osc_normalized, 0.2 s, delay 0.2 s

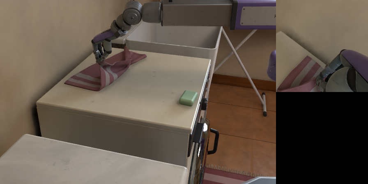R 513 671 958, 6 5 -100, 75 66 7, 0, tips 18 51 116, 21 60 122, 5 47 119, -12 50 119, -28 52 107. Camera -562 1082 1448, 77 -41 -48, -47 -88 0

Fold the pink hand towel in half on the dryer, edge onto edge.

[0.075, 0.164, -0.103, 0.029, -0.023, 0.147, 1.00, 0.000, 0.000, 0.000, 0.000, 0.000, 0.000, 0.000, 0.000, 0.000, 0.000, 0.000, 0.000, 0.000, 0.000, 0.000]
